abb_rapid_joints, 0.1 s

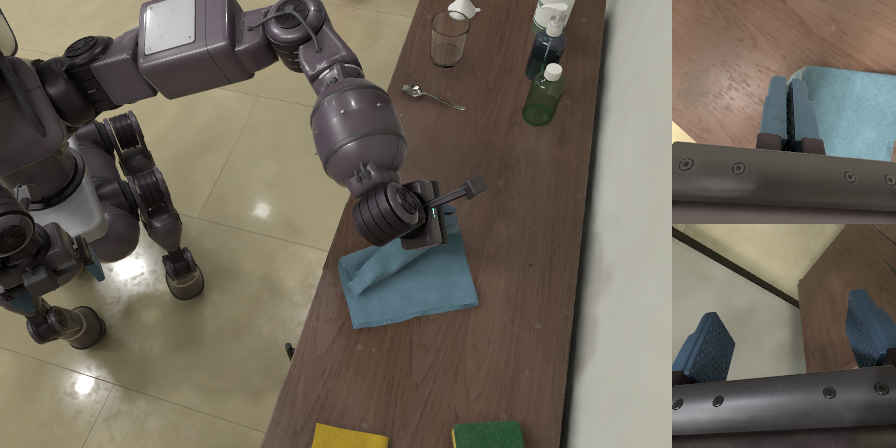R joints 135 35 -54 112 -83 113 -72, 588 75 956, 0 0 -100, 0 100 0, 94. L joints -25 119 69 79 -116 100 74, 747 634 919, -10 69 -72, 86 -30 -41, 3. Torso joints 9. Camera 1108 295 1691, -48 20 -85, 47 88 -5
T_ROB_R: MoveAbsJ [135.2,34.7,-54.1,111.8,-83.0,112.6,-72.1], vmax, fine, tool0;
T_ROB_R: g_MoveTo 94.0;
T_ROB_L: MoveAbsJ [-24.8,119.2,69.1,79.4,-116.1,99.6,73.8], vmax, fine, tool0;
T_ROB_L: g_MoveTo 2.8;
Set_torso [8.8];

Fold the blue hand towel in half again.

T_ROB_R: MoveAbsJ [135.2,34.6,-54.1,111.7,-83.0,112.6,-72.2], vmax, fine, tool0;
T_ROB_L: MoveAbsJ [-25.0,119.2,69.0,79.4,-116.0,99.4,73.9], vmax, fine, tool0;
T_ROB_L: g_MoveTo 4.9;
